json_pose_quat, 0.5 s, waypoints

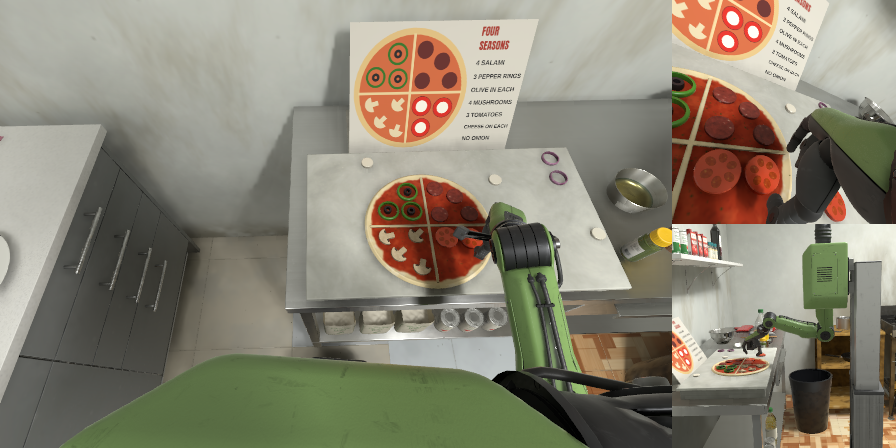R 438 -288 993, 6 -2 -100, 91 -42 6, 38, tips 15 10 114, 15 83 115, 6 43 74, -10 40 66. Camera 114 4 1623, 47 3 -88, 7 -100 0
{"arm": {"position": [0.438, -0.288, 0.993], "rotation": [0.024, 0.842, 0.539, 0.019], "gripper": 0.038, "thumb": [0.015, 0.010, 0.114], "index": [0.015, 0.083, 0.115], "middle": [0.006, 0.043, 0.074], "ring": [-0.010, 0.040, 0.066]}}

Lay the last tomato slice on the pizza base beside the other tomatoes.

{"arm": {"position": [0.418, -0.383, 0.984], "rotation": [-0.001, 0.949, 0.316, 0.000], "middle": [0.006, 0.044, 0.074], "ring": [-0.010, 0.040, 0.065]}}
